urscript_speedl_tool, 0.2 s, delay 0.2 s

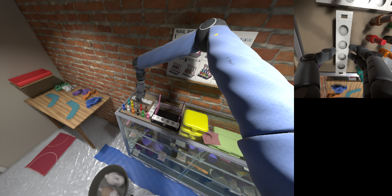R -52 615 706, -1 100 -3, -42 -3 -91, 36, tips 0 -32 176, 15 26 178, -15 26 178. Base. Head 0 40. Camera 1768, 0 65 76, 100 0 0

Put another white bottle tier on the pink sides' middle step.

speedl(in_tool([0.014, 0.015, -0.190, 0.00, 0.00, 0.00]), a=5)
rq_move(220)
set_thumb([0.000, 0.000, 0.000])
set_index([0.000, 0.000, 0.000])
set_middle([0.000, 0.000, 0.000])
set_base([0.000, 0.000, 0.00])
set_head([0.00, 0.00])
